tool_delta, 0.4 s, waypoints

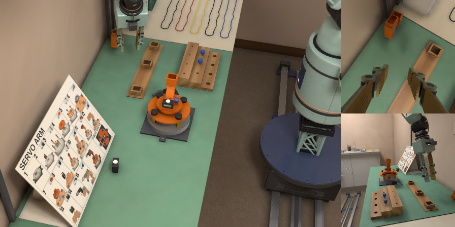R -127 1227 1636, -6 96 29, 98 0 21, 53. Base. Camera 1339, 3 71 71, 100 -4 0

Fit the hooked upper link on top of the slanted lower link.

R568456526484549517500 B500500500
